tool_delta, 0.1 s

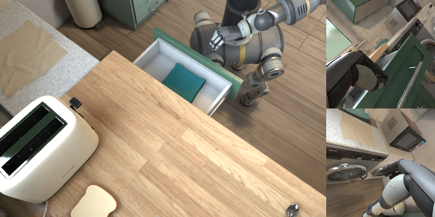R -158 581 932, 0 100 0, -100 0 -9, 81, tips 13 -10 103, 18 89 104, 3 89 105, -11 90 102, -24 88 86. L 168 818 675, -53 84 -12, 82 54 17, 0, tips 12 -34 105, 18 -43 106, 3 -42 105, -11 -42 102, -23 -44 92. Camera 1696, -3 90 43, 100 4 0

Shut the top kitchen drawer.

R501500499 L508518509502493489500t502488496i499507497m500504498r500499500l500500500
